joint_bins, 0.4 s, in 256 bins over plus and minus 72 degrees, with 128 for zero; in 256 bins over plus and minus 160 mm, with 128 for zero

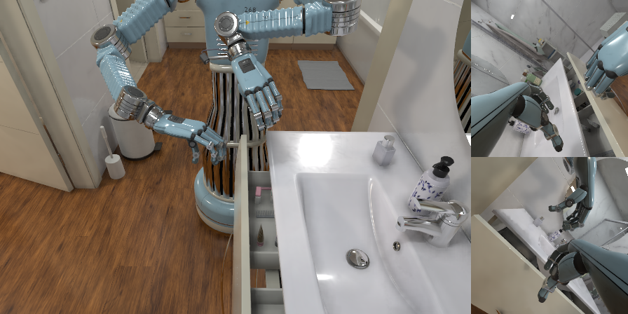R joints 46 51 -48 79 123 -45 -86, 560 -82 860, 23 18 -96, 12 97 21, 48, tips 16 56 128, 24 121 128, 6 121 128, -11 122 123, -28 125 106. L joints 86 37 -82 116 43 -112 104, 505 60 963, -8 25 -97, -95 -31 0, 69, tips 17 -47 128, 25 -132 127, 7 -132 127, -12 -133 123, -28 -135 106. Torso joints 394. Camera 1203 7 1404, -77 -1 -64, -1 100 1

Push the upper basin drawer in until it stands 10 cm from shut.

128 128 128 128 129 128 127 114 128 128 128 128 128 128 128 128 128 128 128 128 128 128 128 128 128 128 128 128 128 128 163 128 128 128 128 128 128 128 128 128 128 128 128 128 128 128 128
